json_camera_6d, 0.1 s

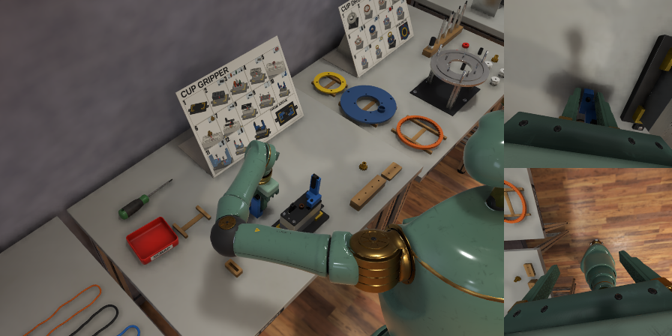R 759 -58 1293, 0 65 76, 82 43 -37, 110. L 22 103 1437, 0 65 76, 71 54 -46, 27. Base. Camera 1184, 0 -65 -76
{"right": {"position": [0.759, -0.058, 1.293], "rotation": [0.573, -0.623, 0.533, 0.820, 0.433, -0.375], "gripper": 0.110}, "left": {"position": [0.022, 0.103, 1.437], "rotation": [0.706, -0.540, 0.458, 0.708, 0.537, -0.459], "gripper": 0.027}, "base": [0.000, 0.000, 0.000]}

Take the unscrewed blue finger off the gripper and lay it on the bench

{"right": {"position": [0.759, -0.058, 1.293], "rotation": [0.573, -0.623, 0.532, 0.820, 0.433, -0.375], "gripper": 0.110}, "left": {"position": [0.022, 0.101, 1.435], "rotation": [0.706, -0.541, 0.457, 0.708, 0.536, -0.460], "gripper": 0.027}, "base": [0.000, 0.000, 0.000]}
